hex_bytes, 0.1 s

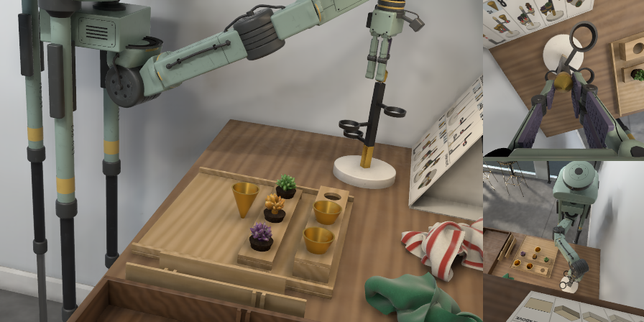R 368 341 1448, 0 100 0, -56 -1 -83, 26. Base. Camera 619, 3 39 92, 100 -9 0

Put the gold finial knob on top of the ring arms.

8017FA7FF7FA8025A9D5A800800800
